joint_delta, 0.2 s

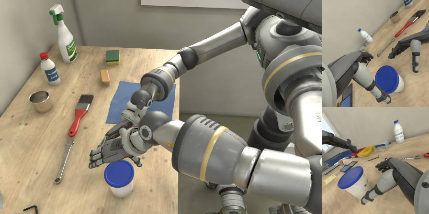R joints 76 -1 -74 67 -121 22 -108, 637 288 67, -22 88 -42, 97 24 0, 81, tips 13 -10 103, 18 89 104, 3 90 105, -11 90 102, -24 88 86. L joints -36 107 48 109 74 -48 39, 617 357 137, 5 0 -100, -100 6 -5, 81, tips 13 20 98, 18 -98 99, 3 -99 100, -11 -99 97, -24 -97 79. Torso joints 216. Camera 483 703 696, 4 -71 -70, -100 -6 1

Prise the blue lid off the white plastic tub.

R499498500498498500501500 L499500499500499501501500t500500500i500500500m500500501r500499500l500500500
